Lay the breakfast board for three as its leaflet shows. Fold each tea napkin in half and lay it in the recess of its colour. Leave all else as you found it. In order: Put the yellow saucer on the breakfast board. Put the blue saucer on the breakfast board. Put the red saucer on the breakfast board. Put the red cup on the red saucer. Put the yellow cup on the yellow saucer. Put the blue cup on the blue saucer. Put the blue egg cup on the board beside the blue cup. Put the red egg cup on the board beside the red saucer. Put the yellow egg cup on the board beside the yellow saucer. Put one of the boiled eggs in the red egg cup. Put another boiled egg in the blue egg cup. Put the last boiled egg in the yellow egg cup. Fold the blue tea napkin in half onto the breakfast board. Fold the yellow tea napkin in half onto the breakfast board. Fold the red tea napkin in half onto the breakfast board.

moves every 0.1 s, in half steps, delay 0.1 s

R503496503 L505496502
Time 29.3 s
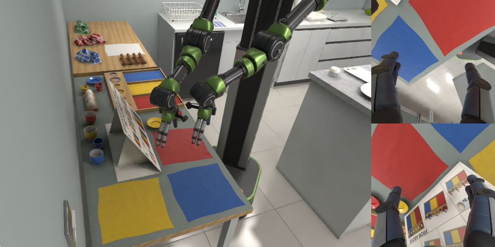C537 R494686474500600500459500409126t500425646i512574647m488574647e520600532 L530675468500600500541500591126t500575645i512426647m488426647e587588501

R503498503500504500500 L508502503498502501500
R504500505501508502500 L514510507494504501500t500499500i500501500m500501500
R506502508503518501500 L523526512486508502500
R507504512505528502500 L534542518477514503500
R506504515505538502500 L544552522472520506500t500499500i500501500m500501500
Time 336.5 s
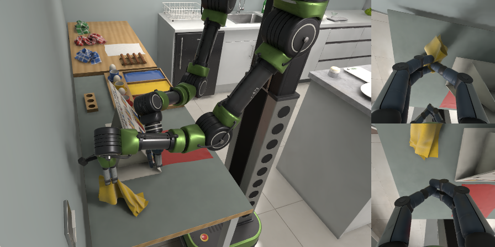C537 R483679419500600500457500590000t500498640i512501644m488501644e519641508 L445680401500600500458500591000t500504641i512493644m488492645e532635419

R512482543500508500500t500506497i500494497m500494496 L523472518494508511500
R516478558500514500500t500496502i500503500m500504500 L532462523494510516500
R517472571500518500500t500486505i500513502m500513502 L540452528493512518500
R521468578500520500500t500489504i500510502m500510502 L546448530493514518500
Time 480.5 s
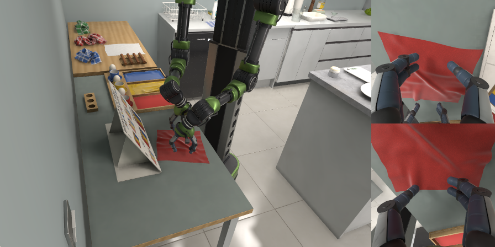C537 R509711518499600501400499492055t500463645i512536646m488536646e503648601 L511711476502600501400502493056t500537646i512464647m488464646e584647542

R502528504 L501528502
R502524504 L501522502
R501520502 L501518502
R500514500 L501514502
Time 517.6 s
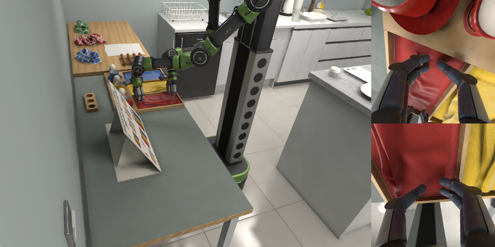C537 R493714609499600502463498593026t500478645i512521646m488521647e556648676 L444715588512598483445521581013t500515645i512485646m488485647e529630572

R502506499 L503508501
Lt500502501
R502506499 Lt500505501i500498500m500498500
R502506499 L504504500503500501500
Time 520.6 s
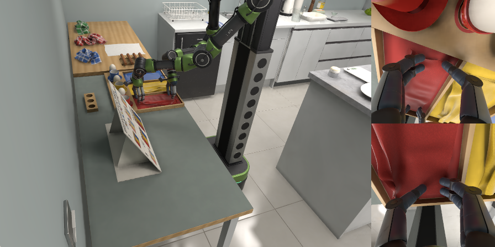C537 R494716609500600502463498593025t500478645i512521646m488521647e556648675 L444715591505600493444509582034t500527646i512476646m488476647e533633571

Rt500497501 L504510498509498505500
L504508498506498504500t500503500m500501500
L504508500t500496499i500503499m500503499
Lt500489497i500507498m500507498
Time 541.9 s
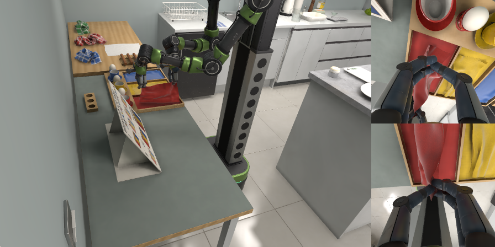C537 R495688602500600500463500593000t500495641i512506644m488506644e552649674 L449688584500600500446500584000t500503641i512499643m488497644e544640566

R498442512 L497444512500504500500
R496444515 L494442516500504500500
R496446517 L495444518
R497450519 L496448517
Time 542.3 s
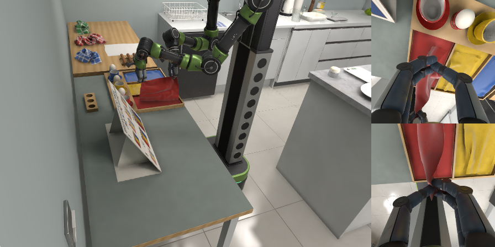C537 R495680603500600500463500593000t500495641i512506644m488506644e552649673 L448680585500600500448500585000t500503641i512499643m488497644e542639566

R495454518 L497454519
R495458518 L497456519500502500500
R495464518 L495460519
R495466518 L495464519
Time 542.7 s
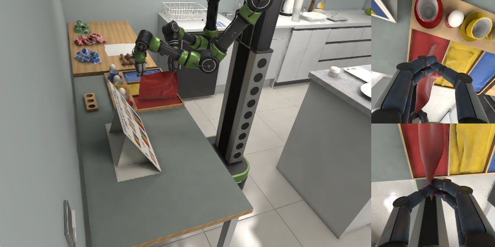C537 R493672606501600500463500593000t500495641i512506644m488506644e550649671 L447672589500600500448500586000t500503641i512499643m488497644e539637568

R495468518 L495468519
R495470518 L495468519
R493472520 L493470520
R495476519 L493474520
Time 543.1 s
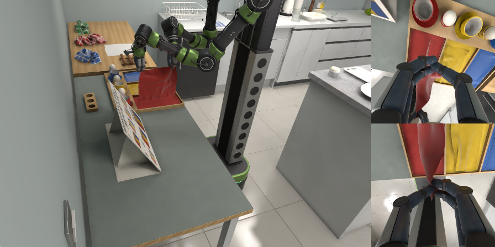C537 R492667609501600500463500593000t500495641i512506644m488506644e549649670 L446667592500600500449500586000t500503641i512499643m488497644e537636569

R497482514 L496484515
hold
hold
hold
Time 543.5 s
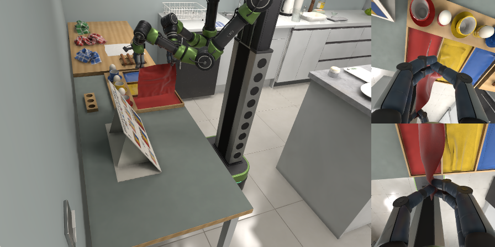C537 R491664612501600500463500593000t500495641i512505644m488506644e548649669 L444664594500600500449500586000t500503641i512499643m488497644e535635570

hold
hold
hold
hold
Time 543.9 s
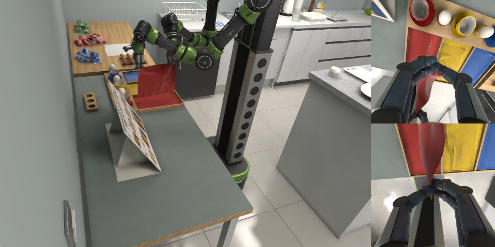C537 R491664612501600500463500593000t500495641i512505644m488506644e548649669 L444664594500600500449500586000t500503641i512499643m488497644e535635570

hold
hold
hold
hold
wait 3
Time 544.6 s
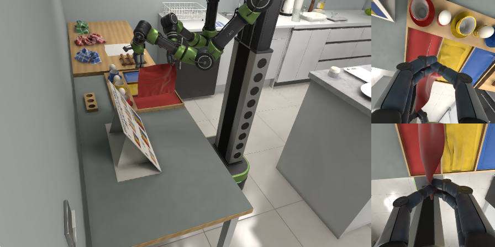C537 R491664612501600500463500593000t500495641i512506644m488506644e548649669 L444664594500600500449500586000t500503641i512499643m488497644e535635570

hold
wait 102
R499502513 L500502520
R498506525 L494504537
R496510532 L494508546
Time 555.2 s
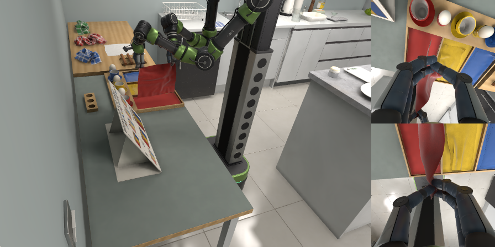C537 R491664612501600500463500593000t500495641i512506644m488506644e549649670 L444664596500600500449500586000t500503641i512499643m488497644e535634571

R499514529 L495512539
R500518520 L500518526
R503522512 L502522514
R503524503 L505526502
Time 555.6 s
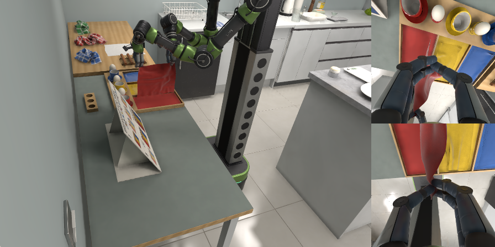C537 R491667617501600500463500593000t500495641i512506644m488506644e552649671 L443667602500600500449500586000t500503641i512499643m488497644e535634573

R505526496 L505526491
R509528485 L509526481
R511528476 L510524472
R513530470 L513528468
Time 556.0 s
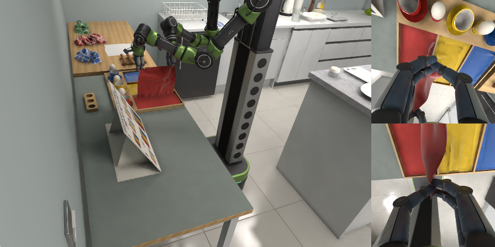C537 R491671616501600500463500593000t500495641i512506644m488506644e553649672 L444671600500600500449500586000t500503641i512499643m488497644e536635572

R516532467 L514530466
R515534465 L517536464
R516536462 L518540462
R518538460 L518542460
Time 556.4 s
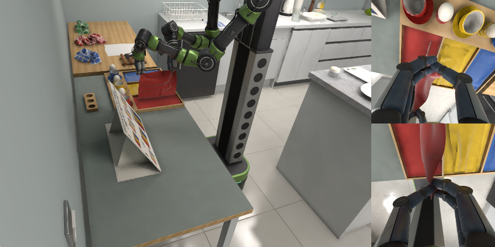C537 R493677611501600501463500593000t500495641i512506644m488506644e554649673 L446677595500600500449500586000t500503641i512499643m488497644e540637570

R519540459 L519542459
R519540459 L518540460
R518540460 L518540460
R518540460 L518540460
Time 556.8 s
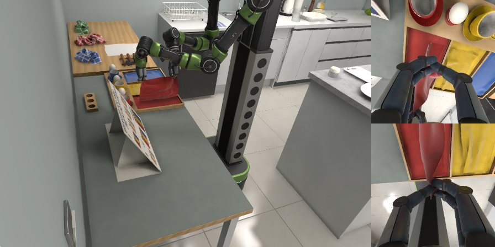C537 R496683604501600501463500593000t500495641i512505644m488506644e553649674 L448684588500600500449500586000t500503641i512499643m488497644e543639567

R516540461 L518540460
R516540462 L518540460
R516540462 L517540458
R516540462 L518538460
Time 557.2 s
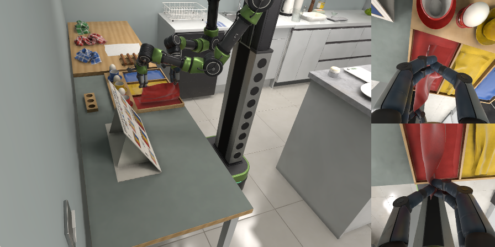C537 R498690598501600501463500593000t500495641i512506644m488506644e552649674 L451690582500600500449500586000t500503641i512499643m488497644e546641565

R515538465 L516536461
R513534470 L515534470
R512528477 L511530476
R509522485 L506526484
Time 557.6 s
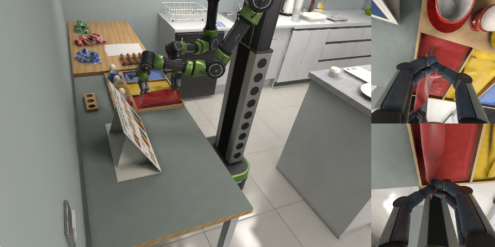C537 R500696592501600501463500593000t500495641i512506644m488506644e550649673 L453697576500600500449500586000t500503641i512499643m488497644e549642563

R505518491 L502520488
R502514499498500501500 L498514496
R501510506 L494506502497500499500
R496504517496500500500 L491502515
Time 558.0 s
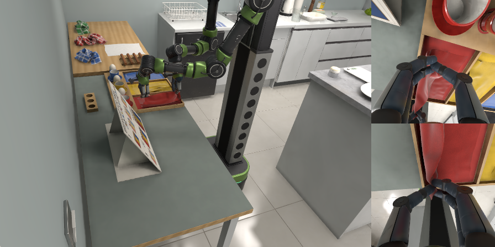C537 R501700591501600500463500593000t500495641i512506644m488506644e550649673 L453700574500600500449500586000t500503641i512499643m488497644e548642563

R494502527495500498500 L488500523495500498500
R492502532495500498500 L488502529495500498500
R490506533495500498500 L487502532494500496500
R489510531495500498500 L487508530
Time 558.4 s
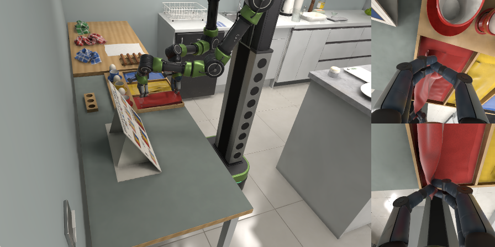C537 R500700595501600498463503593000t500495641i512506644m488506644e553649675 L451701577502600498449503586000t500503641i512499643m488497644e545640564

R488514529495500498500 L486512528497500497500
R490518528 L488518527497500497500
R492520527497500499500 L489520524
R495514519497500499500 L493514518497500499500
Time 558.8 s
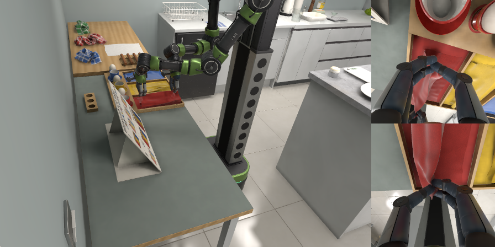C537 R498703599503600495463506593000t500495641i512506644m488506644e555648676 L449703582504600495449506586000t500503641i512499643m488497644e541638566

hold
hold
hold
R502500499
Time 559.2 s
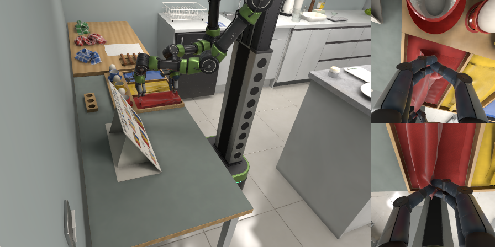C537 R497704601503600494463507593000t500495641i512506644m488506644e556648676 L448704584504600495449507586000t500503641i512499643m488497644e540638567

hold
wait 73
R499506507 L499506507
R496516515 L494514516
R494524522503500501500 L489522524
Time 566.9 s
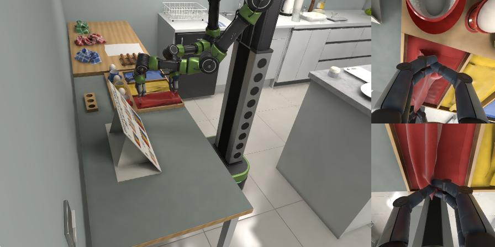C537 R496705602503600494463507593000t500495641i512506644m488506644e556648676 L447705584504600495449507586000t500503641i512499643m488497644e540638567

R492528523 L487526525
R492528521505500502500 L489528524
R493528518505500502500 L490528522501500502500
R496526515506500504500 L493526518
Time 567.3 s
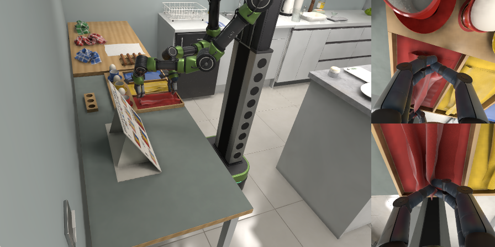C537 R495710606503600496463505593000t500495641i512506644m488506644e556648676 L445710588504600495449507586000t500503641i512499643m488497644e536635569

R497524512506500504500 L496524515503500503500
R499522509506500504500 L496520511
R502518504505500502500 L499516507506500504500
R502514499505500502500 L501512502
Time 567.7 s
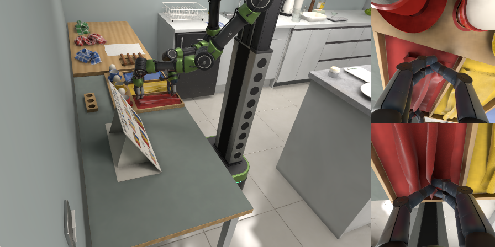C537 R494714607501600499463501593000t500495641i512506644m488506644e556648676 L444714591503600496449505586000t500503641i512499643m488497644e534634570

R503512497 L502508499
hold
hold
R502502499
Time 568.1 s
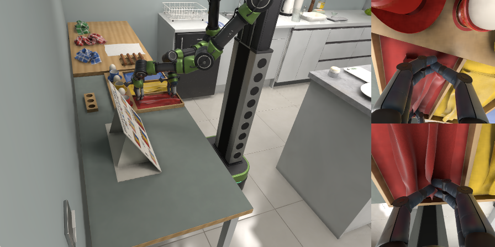C537 R494715607500600501463500593000t500495641i512506644m488506644e556648675 L444715591502600498449503586000t500503641i512499643m488497644e534634569

hold
hold
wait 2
R502498504t500515492 Lt500485492
R499498507t500510495i500492496m500492496 L501500502t500491495i500506497m500508496
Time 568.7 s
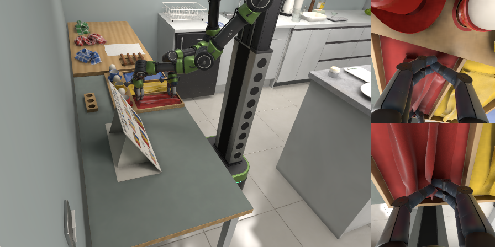C537 R494716607500600501463500593000t500495641i512506644m488506644e556648675 L444715591502600498449503586000t500503641i512499643m488497644e534634569

R498500510t500498501i500501501m500501500 Lt500502501i500496501m500498500
R498500510t500489503i500509502m500509502 L502498504t500510504i500489503m500490502
R499500509t500486504i500512503m500511502 Lt500513504i500487503m500487503
R499498507i500510502 L503496503t500512503i500491502m500489502
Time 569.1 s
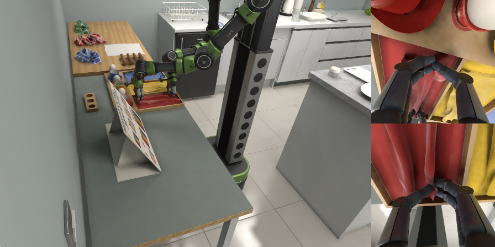C537 R494716609501600501463500593008t500487644i512512646m488512646e556648675 L444715591502600498449503586004t500511644i512491646m488490646e534634569

R499498507t500492502i500507501m500507501 Lt500508501i500492501m500492501
R501500506t500493501i500505500m500505500 L503496501
R501500506t500493500i500504500m500504500 Lt500503500i500495500m500497500
R501500506t500494500 L502494499t500504500i500495500m500496500
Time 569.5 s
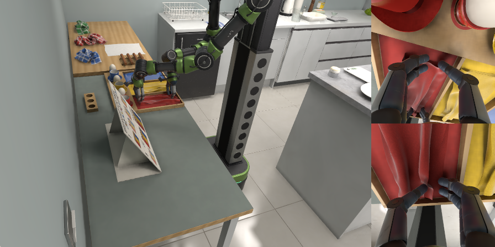C537 R493716610500600500463500593024t500479645i512520646m488520646e557648675 L444715591502600498449503586019t500519645i512483646m488482647e534634570

R500498504 L502490499
R501494502t500495501i500503500m500503500 L503488501t500504500i500496500m500496500
R502484499m500502500 L504484500i500497500m500497500
R503476497t500496500i500505500m500505500 L506480499503500503500t500504500i500496500m500496500
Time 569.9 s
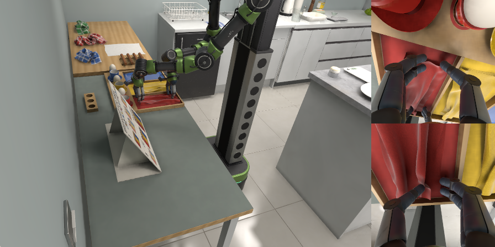C537 R493715610500600501463500593032t500473646i512522647m488522646e557648675 L444713592502600498449503586028t500523646i512478646m488478647e535635570

R502466495t500499500 L507472497505502502500t500504500i500496500m500496500
R501458491t500498499i500505500m500505500 L513466494506504504500i500496500m500496500
R500448485t500497500i500506500m500506500 L520456491503508503500t500506500i500493500m500494500
R500442476 L529446487501510502500m500495500
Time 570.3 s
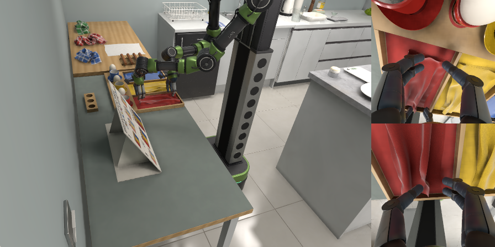C537 R493709609500600501463500593040t500471645i512528647m488528647e557648675 L445708591500600500450500587038t500528646i512473647m488473647e539637568

R501436467m500503500 L533436479500514500500i500496500
R503434462i500501500 L536434473500516500500
R504438459 L533440471500516500500
R506450463 L526450474499514498500
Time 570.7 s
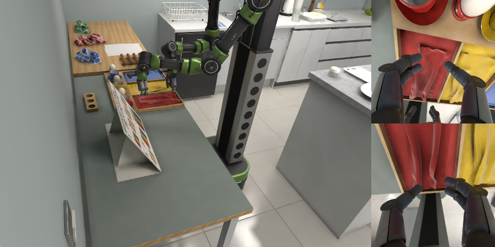C537 R493698603500600501463499593044t500469646i512531647m488530647e553649674 L451698587499600500458500591045t500532646i512470647m488470647e545640567

R504466474 L518468481
R503482488
hold
hold
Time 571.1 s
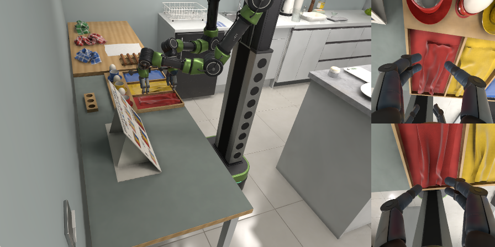C537 R493694600500600501463499593044t500469646i512531647m488530647e551649673 L453694585501600500461500592045t500532646i512469647m488470647e546641566

hold
R497496512498502501500t500498500i500501500m500501500 L500504504
R491492525498504501500t500497500i500503500m500503500 L498512505t500499500m500501500
R486488539500506500500 L496524511t500496499i500503499m500503499
R484484544500506500500t500497500i500503500m500503500 L493536514497502499500t500497500i500503500m500503500
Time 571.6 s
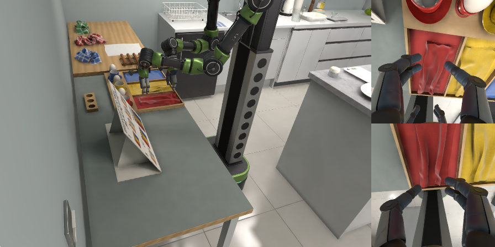C537 R492694603500600500464500593048t500467646i512532647m488532647e553649673 L452696585501600500461500592044t500531646i512470647m488470647e545640566

R481482543500506500500 L492544517t500496499i500504499m500504499
R480484544500508500500t500497500i500503500m500503500 L490546517496504500500t500499500i500502500m500501500
R479486546500508500500 L492546517496502500500t500497500i500502500m500502500
R477488549502510499500t500496500i500504500m500504500 L494542516t500500501i500501501m500500501
